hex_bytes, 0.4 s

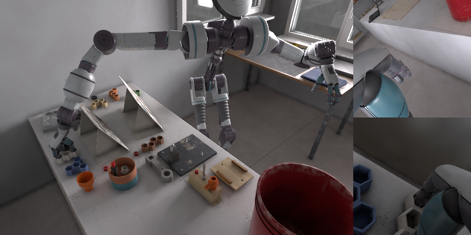R -659 991 1024, 13 99 10, -80 17 -57, 28, tips 22 25 153, 22 92 154, 9 54 88. L 785 711 1157, 0 100 0, -21 0 98, 119, tips 21 14 152, 30 -130 154, 6 -130 154. Base. Camera 1028, -1 59 81, 100 2 0

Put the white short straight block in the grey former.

7F87D16EF800800800E5B8028078008027ED7FC8008007D1800800800800800800000800800800800800800800800800800800800
